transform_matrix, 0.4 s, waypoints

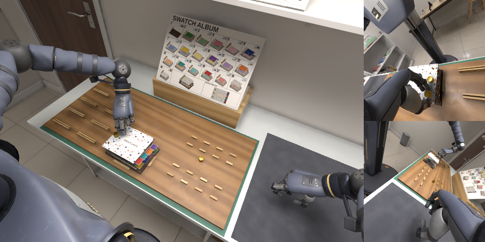R 465 -433 115, 0 0 -100, 0 100 0, 17, tips 17 24 107, 17 69 107, 6 43 74, -10 40 66, -21 39 60. L 453 209 95, 0 1 -100, 84 54 0, 23, tips 15 -28 124, 24 -66 125, 6 -66 125, -10 -41 64, -22 -40 58. Base. Camera 92 -241 748, 58 29 -76, 48 -87 3
right matrix: -1.000 -0.002 -0.002 0.465 -0.002 1.000 0.002 -0.433 0.002 0.002 -1.000 0.115; gripper: 0.017; thumb: 0.017 0.024 0.107; index: 0.017 0.069 0.107; middle: 0.006 0.043 0.074; ring: -0.010 0.040 0.066; little: -0.021 0.039 0.060
left matrix: -0.545 0.839 -0.001 0.453 0.838 0.545 0.010 0.209 0.009 0.004 -1.000 0.095; gripper: 0.023; thumb: 0.015 -0.028 0.124; index: 0.024 -0.066 0.125; middle: 0.006 -0.066 0.125; ring: -0.010 -0.041 0.064; little: -0.022 -0.040 0.058
base: 0.000 0.000 0.000

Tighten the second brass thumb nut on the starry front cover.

right matrix: -1.000 -0.002 -0.001 0.465 -0.002 1.000 0.003 -0.434 0.001 0.003 -1.000 0.115; thumb: 0.017 0.023 0.107; ring: -0.010 0.040 0.065; little: -0.021 0.039 0.059
left matrix: -0.990 0.140 0.000 0.453 0.140 0.990 0.006 0.209 0.000 0.006 -1.000 0.095; ring: -0.010 -0.040 0.066; little: -0.021 -0.040 0.059
